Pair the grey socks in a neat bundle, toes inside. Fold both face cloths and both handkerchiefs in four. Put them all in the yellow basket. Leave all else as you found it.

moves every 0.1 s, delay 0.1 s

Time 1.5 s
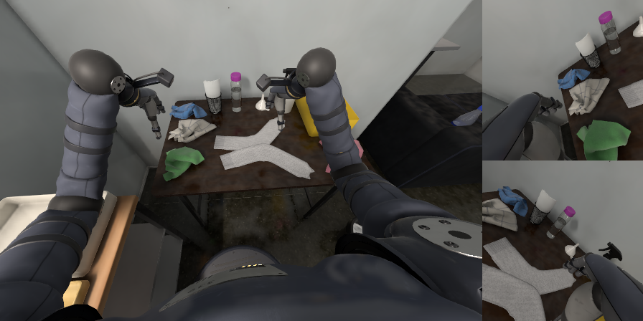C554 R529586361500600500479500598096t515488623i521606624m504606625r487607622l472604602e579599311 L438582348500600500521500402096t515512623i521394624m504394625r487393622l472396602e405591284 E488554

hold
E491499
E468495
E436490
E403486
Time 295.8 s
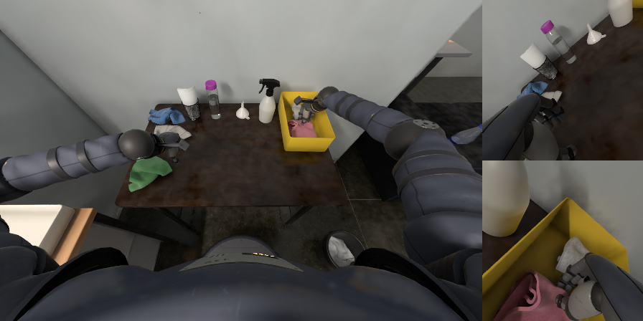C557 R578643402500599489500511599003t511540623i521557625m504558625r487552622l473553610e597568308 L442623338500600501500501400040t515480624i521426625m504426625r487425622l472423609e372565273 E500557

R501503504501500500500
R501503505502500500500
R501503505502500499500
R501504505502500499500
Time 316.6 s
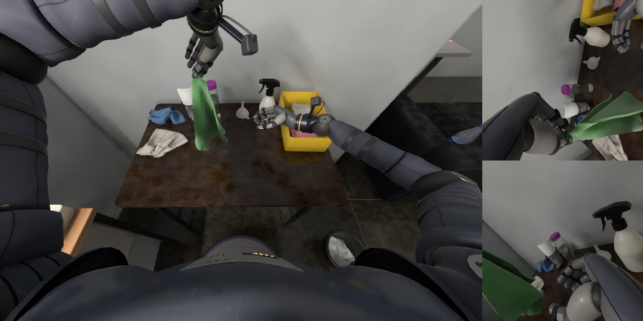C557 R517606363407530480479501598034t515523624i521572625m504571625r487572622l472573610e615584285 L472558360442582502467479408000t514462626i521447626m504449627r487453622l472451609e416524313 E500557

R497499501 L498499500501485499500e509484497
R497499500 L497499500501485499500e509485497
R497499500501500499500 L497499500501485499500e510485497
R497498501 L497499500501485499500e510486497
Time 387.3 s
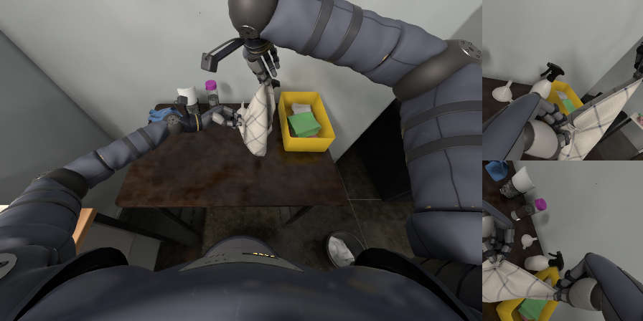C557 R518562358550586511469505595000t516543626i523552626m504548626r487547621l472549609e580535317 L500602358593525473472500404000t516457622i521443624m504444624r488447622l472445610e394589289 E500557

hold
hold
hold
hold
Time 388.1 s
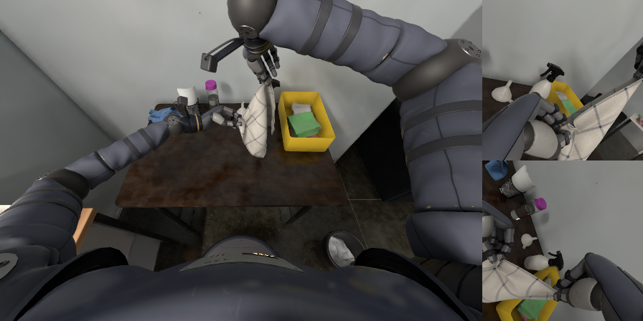C557 R518562358550586511469505595000t516543626i523552626m504548626r487547621l472549609e580535317 L500602358593525473472500404000t516457622i521443624m504444624r488447622l472445610e394589289 E500557

hold
hold
hold
hold
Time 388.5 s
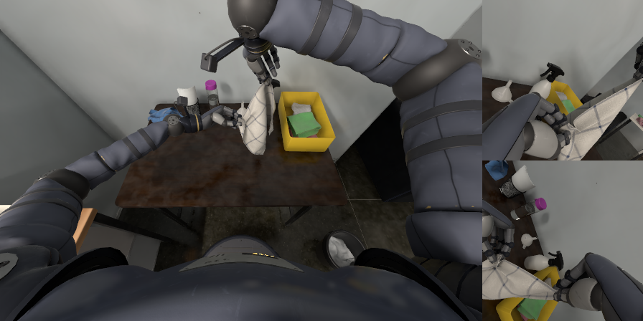C557 R518562358550586511469505595000t516543626i523552626m504548626r487547621l472549609e580535317 L500602358593525473472500404000t516457622i521443624m504444624r488447622l472445610e394589289 E500557

hold
hold
hold
hold
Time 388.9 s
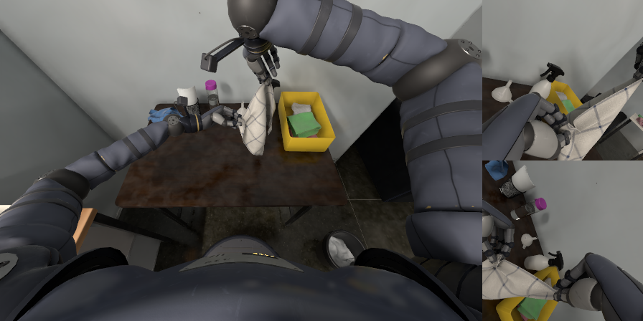C557 R518562358550586511469505595000t516543626i523552626m504548626r487547621l472549609e580535317 L500602358593525473472500404000t516457622i521443624m504444624r488447622l472445610e394589289 E500557

hold
hold
hold
hold
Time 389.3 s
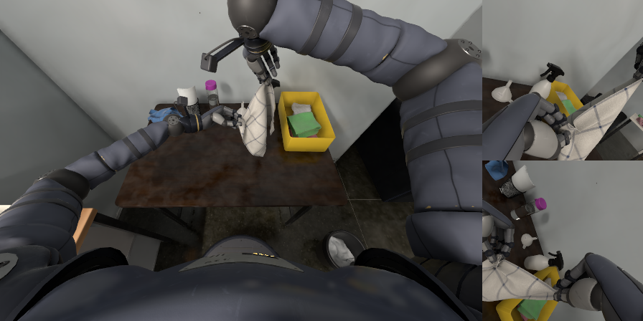C557 R518562358550586511469505595000t516543626i523552626m504548626r487547621l472549609e580535317 L500602358593525473472500404000t516457622i521443624m504444624r488447622l472445610e394589289 E500557

hold
hold
hold
hold
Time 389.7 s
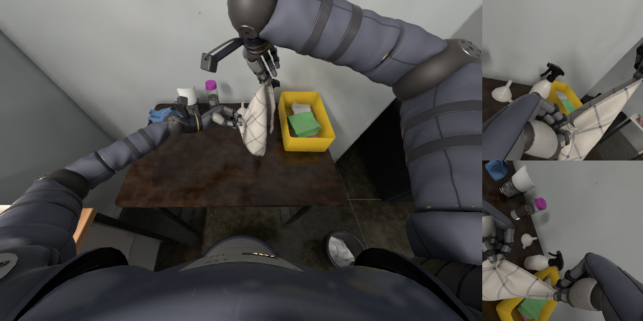C557 R518562358550586511469505595000t516543626i523552626m504548626r487547621l472549609e580535317 L500602358593525473472500404000t516457622i521443624m504444624r488447622l472445610e394589289 E500557

hold
hold
hold
hold
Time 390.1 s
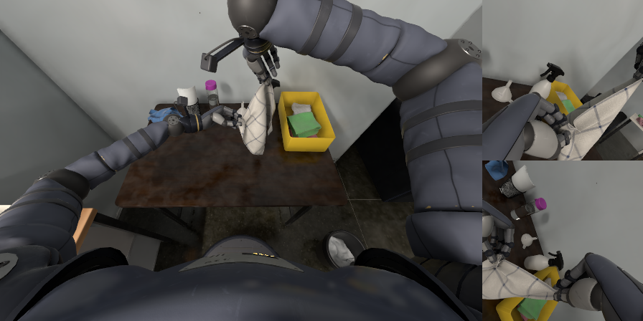C557 R518562358550586511469505595000t516543626i523552626m504548626r487547621l472549609e580535317 L500602358593525473472500404000t516457622i521443624m504444624r488447622l472445610e394589289 E500557

L499500500t500495499i499504499m500501500r500499500l500499500
L497500500t500501500i499501500m500498500r500496500l500496500
L493501501t499516502i500489501m500487501r500485500l500489500
L488502502t499520502i500486501m500485501r500487500l501487500
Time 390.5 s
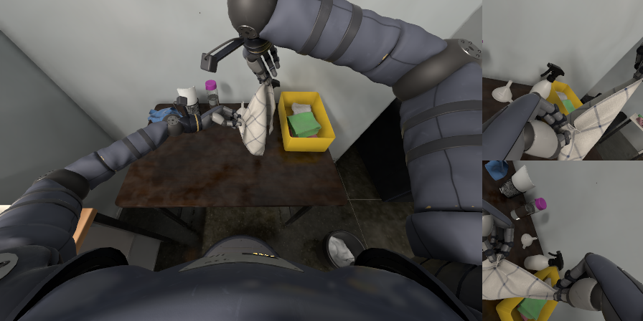C557 R518562358550586511469505595000t516543626i523552626m504548626r487547621l472549609e580535317 L499602358593525473472500404000t516458622i521443625m504443624r488444622l472442610e393589289 E500557

L483504503t499518502i500487501r500491499l500490500
L479506504i500494500r500493500l501491499
L477507505t500503500r500495500
L478507506l500496500
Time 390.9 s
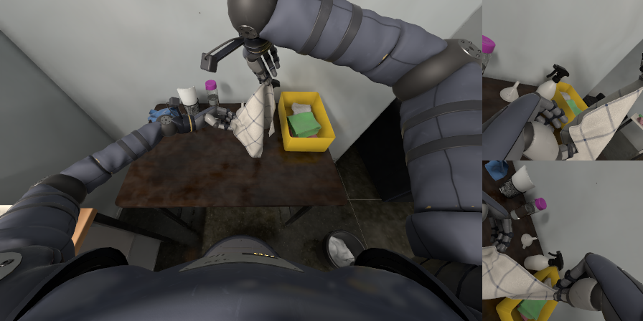C557 R518562358550586511469505595000t515543626i523552626m504548626r487547621l472549609e580535317 L492604360593525473472500404033t515477625i521429626m504429626r487432621l472430610e392590286 E500557

L487504503
hold
hold
hold
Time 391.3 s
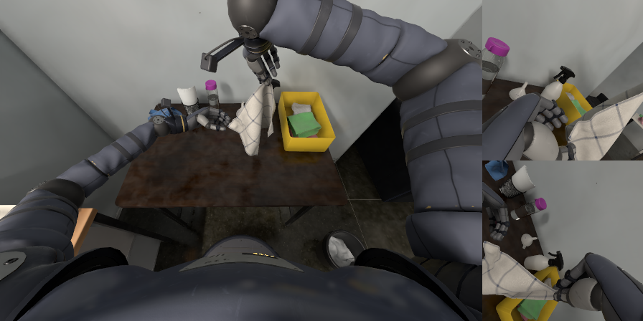C557 R518562358550586511469505595000t515543626i523552626m504548626r487547621l472549609e580535317 L486606361593525473472500404034t515478624i521429625m504429626r487428622l472426609e391592284 E500557

hold
hold
hold
hold
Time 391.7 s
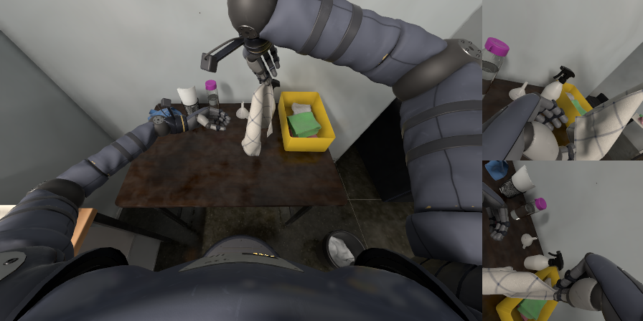C557 R518562358550586511469505595000t515543626i523552626m504548626r487547621l472549609e580535317 L486606361593525473472500404034t515478624i521429625m504429626r487428622l472426610e391592284 E500557

hold
hold
hold
hold
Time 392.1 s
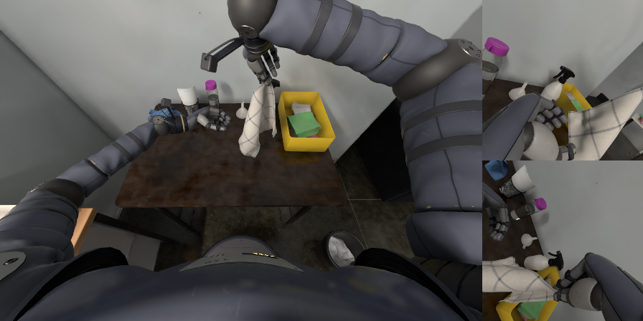C557 R518562358550586511469505595000t515543626i523552626m504548626r487547621l472549609e580535317 L486606361593525473472500404034t515478624i521429625m504429626r487428622l472426610e391592284 E500557

hold
hold
hold
hold
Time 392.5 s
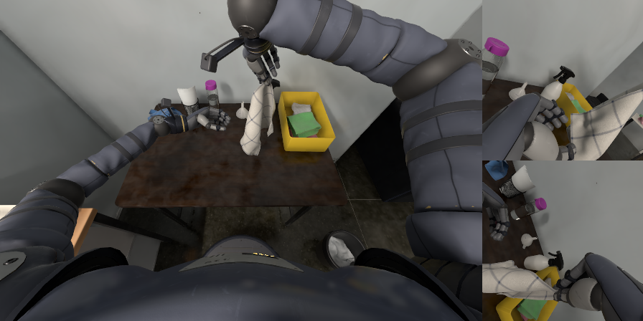C557 R518562358550586511469505595000t515543626i523552626m504548626r487547621l472549609e580535317 L486606361593525473472500404034t515478624i521429625m504429626r487428622l472426610e391592284 E500557

hold
hold
hold
hold
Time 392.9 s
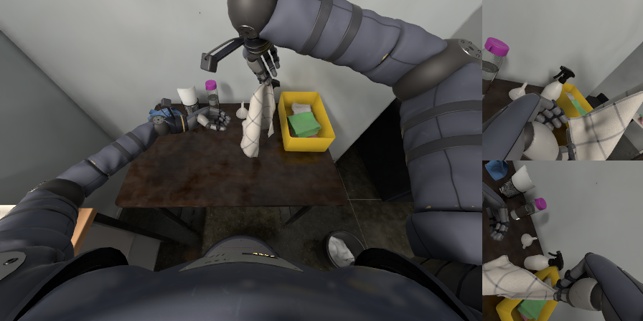C557 R518562358550586511469505595000t515543626i523552626m504548626r487547621l472549609e580535317 L486606361593525473472500404034t515478624i521429625m504429626r487428622l472426610e391592284 E500557

hold
hold
hold
hold
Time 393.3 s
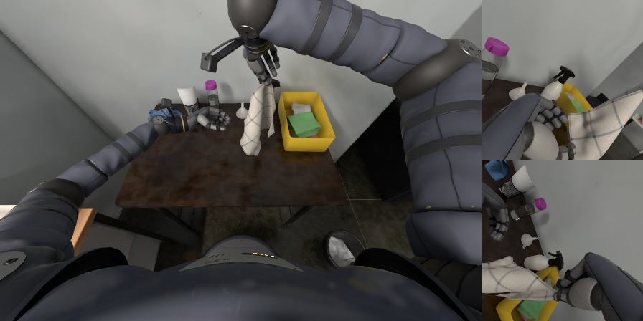C557 R518562358550586511469505595000t515543626i523552626m504548626r487547621l472549609e580535317 L486606361593525473472500404034t515478624i521429625m504429626r487428622l472426610e391592284 E500557

hold
hold
hold
hold
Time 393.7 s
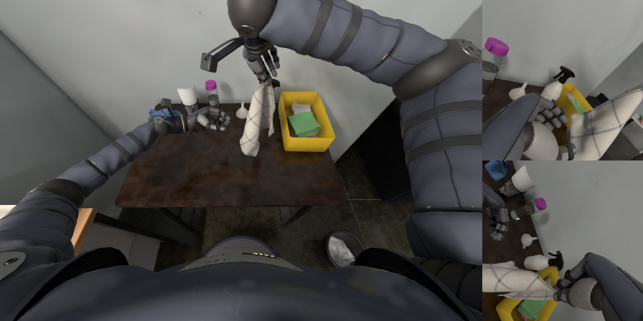C557 R518562358550586511469505595000t515543626i523552626m504548626r487547621l472549609e580535317 L486606361593525473472500404034t515478624i521429625m504429626r487428622l472426610e391592284 E500557

hold
hold
hold
hold
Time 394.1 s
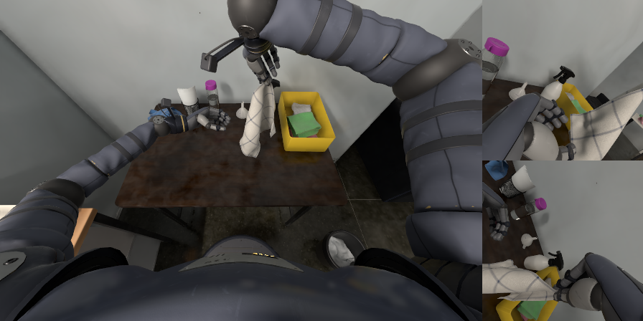C557 R518562358550586511469505595000t515543626i523552626m504548626r487547621l472549609e580535317 L486606361593525473472500404034t515478624i521429625m504429626r487428622l472426610e391592284 E500557

hold
hold
hold
hold
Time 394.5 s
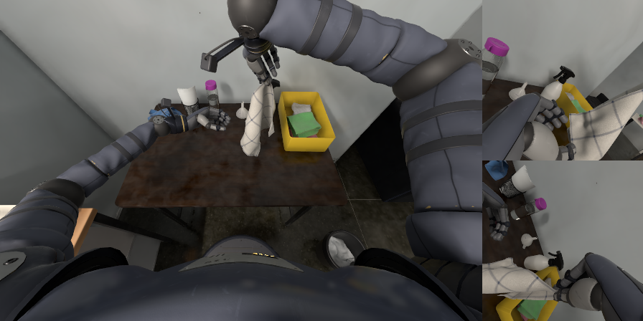C557 R518562358550586511469505595000t515543626i523552626m504548626r487547621l472549609e580535317 L486606361593525473472500404034t515478624i521429625m504429626r487428622l472426610e391592284 E500557

hold
hold
hold
hold
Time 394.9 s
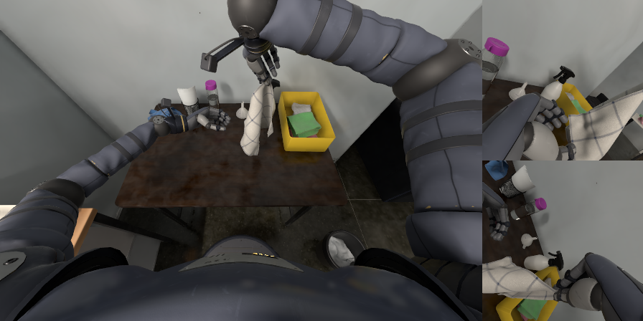C557 R518562358550586511469505595000t515543626i523552626m504548626r487547621l472549609e580535317 L486606361593525473472500404034t515478624i521429625m504429626r487428622l472426610e391592284 E500557

hold
hold
hold
hold
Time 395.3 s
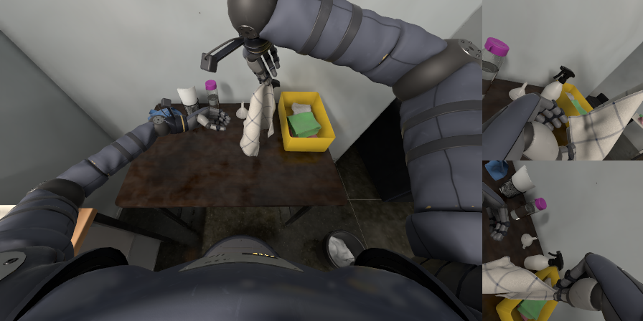C557 R518562358550586511469505595000t515543626i523552626m504548626r487547621l472549609e580535317 L486606361593525473472500404034t515478624i521429625m504429626r487428622l472426610e391592284 E500557

hold
hold
hold
hold
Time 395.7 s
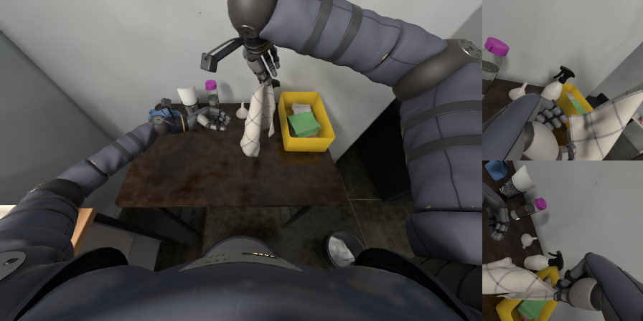C557 R518562358550586511469505595000t515543626i523552626m504548626r487547621l472549609e580535317 L486606361593525473472500404034t515478624i521429625m504429626r487428622l472426610e391592284 E500557

hold
hold
hold
hold
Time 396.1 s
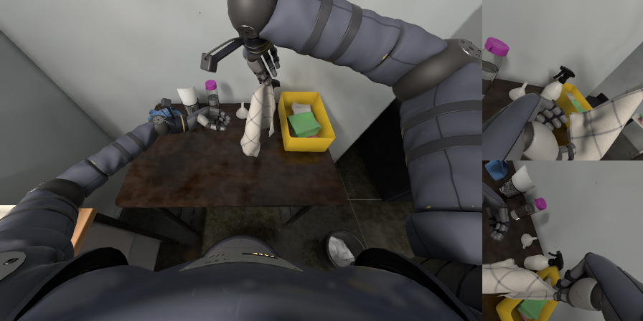C557 R518562358550586511469505595000t515543626i523552626m504548626r487547621l472549609e580535317 L486606361593525473472500404034t515478624i521429625m504429626r487428622l472426610e391592284 E500557

hold
hold
hold
hold
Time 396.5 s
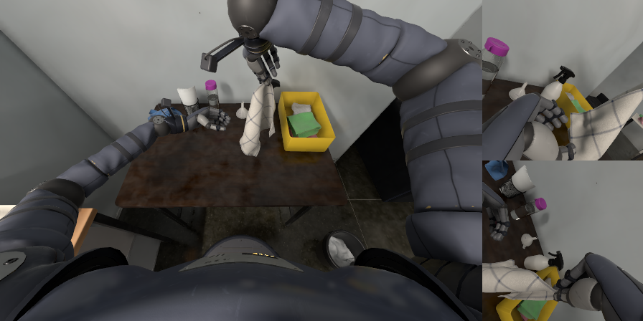C557 R518562358550586511469505595000t515543626i523552626m504548626r487547621l472549609e580535317 L486606361593525473472500404034t515478624i521429625m504429626r487428622l472426610e391592284 E500557

hold
hold
hold
hold
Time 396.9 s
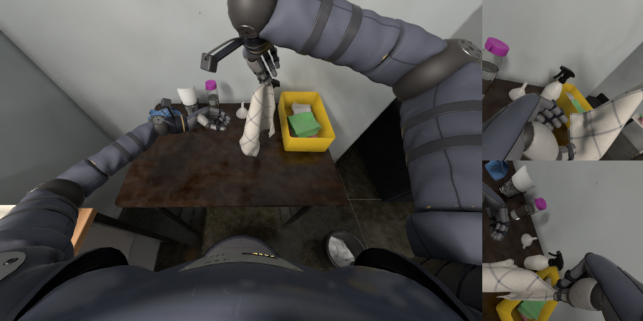C557 R518562358550586511469505595000t515543626i523552626m504548626r487547621l472549609e580535317 L486606361593525473472500404034t515478624i521429625m504429626r487428622l472426610e391592284 E500557

hold
hold
hold
hold
